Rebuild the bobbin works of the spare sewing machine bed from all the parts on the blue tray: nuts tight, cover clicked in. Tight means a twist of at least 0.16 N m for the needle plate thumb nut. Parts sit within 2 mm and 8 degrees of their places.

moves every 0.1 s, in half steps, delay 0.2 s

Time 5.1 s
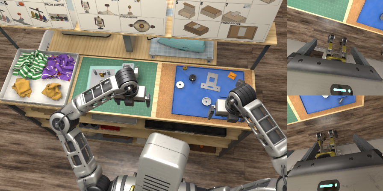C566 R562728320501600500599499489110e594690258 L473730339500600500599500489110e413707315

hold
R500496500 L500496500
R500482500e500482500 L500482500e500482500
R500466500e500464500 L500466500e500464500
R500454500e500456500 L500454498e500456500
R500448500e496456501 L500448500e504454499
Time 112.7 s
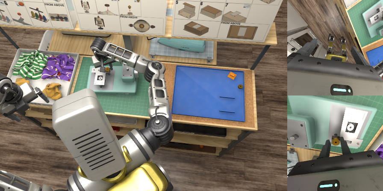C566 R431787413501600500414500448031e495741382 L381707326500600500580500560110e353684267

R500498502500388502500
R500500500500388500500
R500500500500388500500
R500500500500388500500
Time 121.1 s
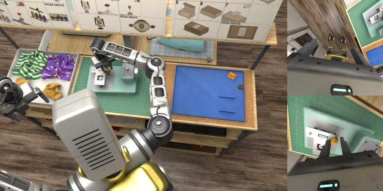C566 R430786413501600500588500547022e496736384 L381707326500600500580500560110e353684267

R501500502500518500500
R501500502500560500494
R501500502500596500500
R503500503500608498500
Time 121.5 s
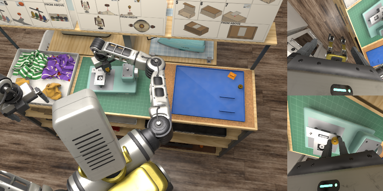C566 R430786413500600499596500529021e495736384 L381707326500600500580500560110e353684267

R503500503500610498500
R504500501500612498500
R506500501500612498500
R506500501500610498500e499514498
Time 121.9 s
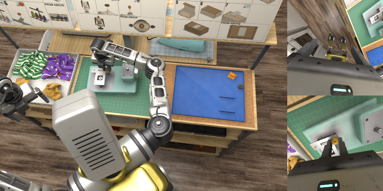C566 R430786413500600499587500451021e495737383 L381707326500600500580500560110e353684267

R506500501500610498500
R506500501499612498500
R506500499499612498500
R506500499499612496500
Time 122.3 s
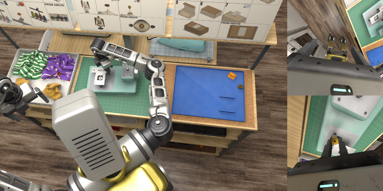C566 R430786413499600500534500406021e495739383 L381707326500600500580500560110e353684267

R506500499499612496500
R507500498499610498500
R507500498499610498500
R507500498499610498500
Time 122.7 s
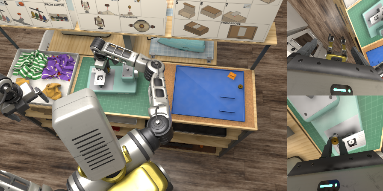C566 R430786414500600500454500411021e495741383 L381707326500600500580500560110e353684267

R507500498499612498500
R507500498499612498500
R505500497499612498500
R505500497499612498500
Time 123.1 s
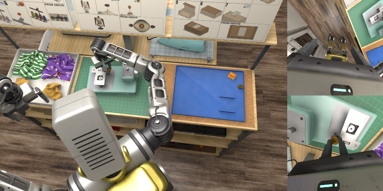C566 R430787414500600500404500473021e494743382 L381707326500600500580500560110e353684267

R504500499499612498500
R504500501499614498500
R504500499499596498500
R504500499500552498500
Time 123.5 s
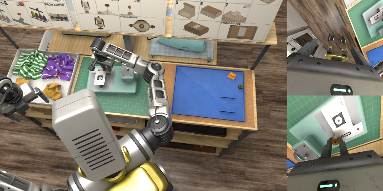C566 R430786413500600500414500551023e493744382 L381707326500600500580500560110e353684267

R504500499
hold
hold
R500500500500500500500
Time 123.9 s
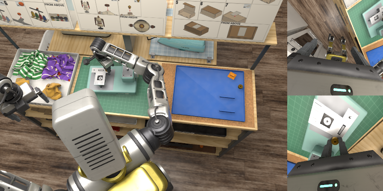C566 R430786413500600500435500576022e493745381 L381707326500600500580500560110e353684267

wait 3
R500500500500500500515
R500500500500500500509
hold
hold
R500496498
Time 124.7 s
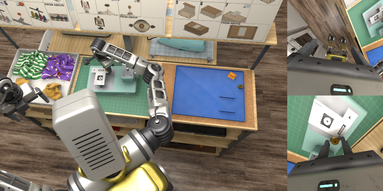C566 R430786413500600500435500576031e493745381 L381707326500600500580500560110e353684267

R502484490498502500500
R501470478
R498464448500502500500e519478507
R509462428500496500500e538462511
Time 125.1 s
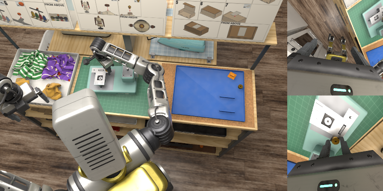C566 R430784412500600499436501577031e494744382 L381707326500600500580500560110e353684267

R551458442500478500500e574454509
R594458467498460500504e603464500
R621474484498452500500
R630490490498452500500
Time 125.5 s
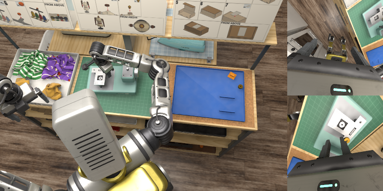C566 R437775400500600501428500570034e509736383 L381707326500600500580500560110e353684267

R634498491498452500500
R633500493498452500500
R631504494500452500500
R631508494500454500500
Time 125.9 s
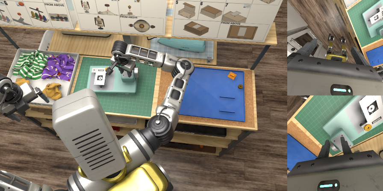C566 R465773398500600500408500540035e536732375 L381707326500600500580500560110e353684267

R631512492499454498500
R629514492499454498500
R629518494500452500500
R629520494500452500500e559450407
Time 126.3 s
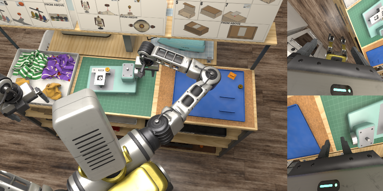C566 R494775396501600500400501506035e557724357 L381707326500600500580500560110e353684267

R629518494500454500500e546462412
R629518494500454500504
R629520492500452500500
R629520492500452500500
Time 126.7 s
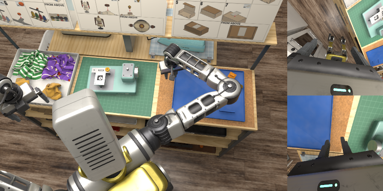C566 R522779394500600499404500471037e568714337 L381707326500600500580500560110e353684267

R629520494500452500500
R629520494500452500500e510498457
R627520493500452498500
R627520493500452498500
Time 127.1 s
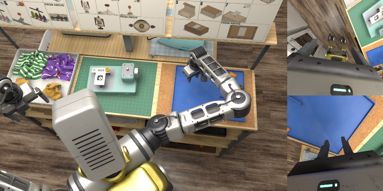C566 R550784393500600499420499440039e571711326 L381707326500600500580500560110e353684267

R629518494500452500500
R629518494500452500500
R627520493502452499500e504528509
R625522493502452499500e502534519
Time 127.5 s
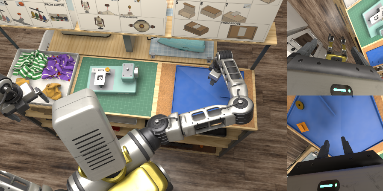C566 R579788391500600499446499416039e572713323 L381707326500600500580500560110e353684267

R621528494500454500500e495538538
R604534496500458498500e493542548
R564544499500474498500
R529544501
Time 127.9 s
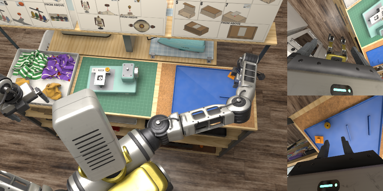C566 R608794389499600499481499402039e571721330 L381707326500600500580500560110e353684267

R508528502
hold
hold
hold
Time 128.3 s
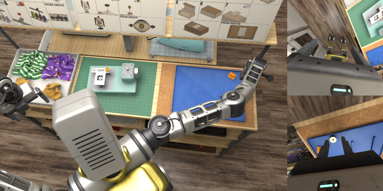C566 R612801389500600500485500401039e570725334 L381707326500600500580500560110e353684267

hold
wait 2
R496516507500498500500
R494532515
R495534513502498500500
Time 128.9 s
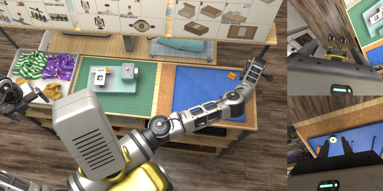C566 R611802389500600499485500401039e570725335 L381707326500600500580500560110e353684267

R499526506
R500514500
hold
hold
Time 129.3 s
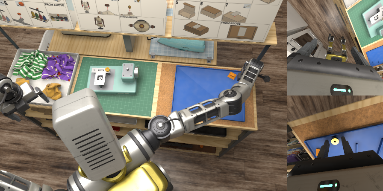C566 R611808391500600500486500401039e569728338 L381707326500600500580500560110e353684267

R500500500500500500461
hold
hold
hold
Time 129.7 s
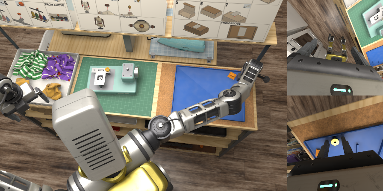C566 R611808391500600500486500401023e569728338 L381707326500600500580500560110e353684267

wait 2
R500478500498496500500
R498454500498492500500
R486432499500478500500
R465422502500464500500
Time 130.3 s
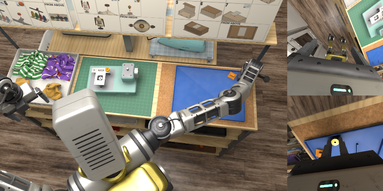C566 R610803391500600500489500401023e569726336 L381707326500600500580500560110e353684267

R424440509500458500500e513464456
R388466512500456500500e510476457
R373480515500454500500e505480470
R369482514498454501500e501486488
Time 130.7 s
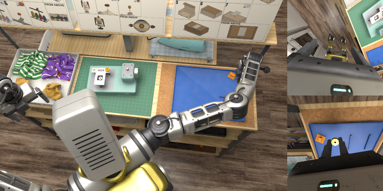C566 R599791393501600500515500401023e572718327 L381707326500600500580500560110e353684267

R369482514498454501500e500494502
R369484514500456502500
R369484514500456502500
R370482512500454502500
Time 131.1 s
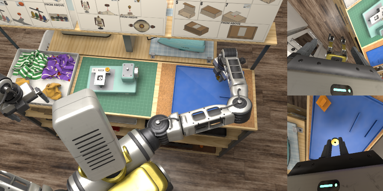C566 R571786396501600500548499412023e572716326 L381707326500600500580500560110e353684267

R371482514500454502500
R371482514500456502500e486520550
R371482514500456502500
R371480514500456502500
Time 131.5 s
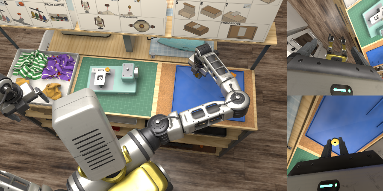C566 R543783399501600500574499433023e570717335 L381707326500600500580500560110e353684267

R372482512498454500500
R374482513500454500500
R373482515500456502500
R371480514500456502500
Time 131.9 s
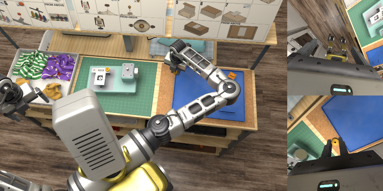C566 R511778402501600500594499466023e562722351 L381707326500600500580500560110e353684267

R371482514500456500500
R371486514500454500500
R372492512500454502500
R371496514501456502500e399510560
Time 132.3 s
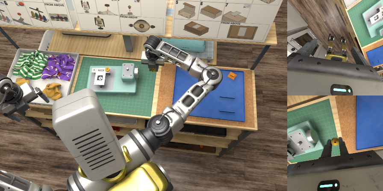C566 R486775405501600499600499495023e544728370 L381707326500600500580500560110e353684267

R371498514502456500500
R371498514502456500500
R374504513500456500500
R375508513500456502500
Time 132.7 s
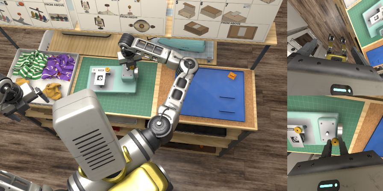C566 R458774408501600499596499529023e520730381 L381707326500600500580500560110e353684267

R382512513501458502500
R390516513501462502500
R394520512502462500500
R401524511502464500500
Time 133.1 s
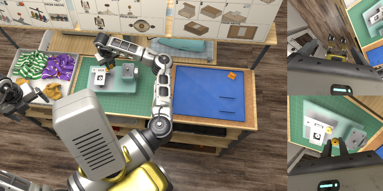C566 R432776411501600499581500558023e494731384 L381707326500600500580500560110e353684267

R423528510501474502500
R453530507501484502500
R481522504
R495508503500498500500
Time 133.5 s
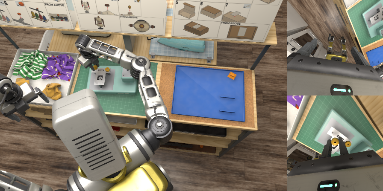C566 R412782413501600499565500576023e476731380 L381707326500600500580500560110e353684267

hold
R500500500
hold
hold
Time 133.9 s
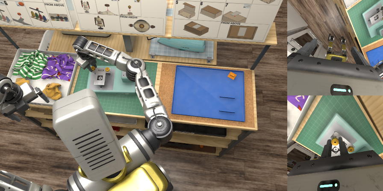C566 R411783413501600499564500577023e474731380 L381707326500600500580500560110e353684267

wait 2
R501502502
R501504506501500502500
R501506506
R500508502
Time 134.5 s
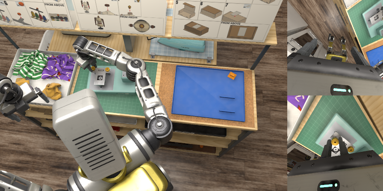C566 R411783414500600500564500576023e475732380 L381707326500600500580500560110e353684267

R500510500
R500510500
R500510500
R500512500
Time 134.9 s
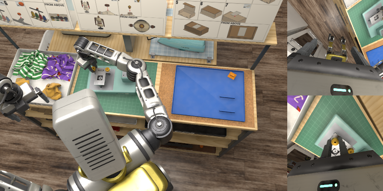C566 R411785414499600500564500577023e475732380 L381707326500600500580500560110e353684267

R500510500
R500500500
hold
hold
hold
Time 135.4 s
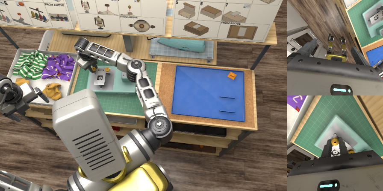C566 R411786414499600500564500577023e475733380 L381707326500600500580500560110e353684267

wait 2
R502500500500546500500
R502500500498590500500
R502500500498604500500
R500500500498606500500
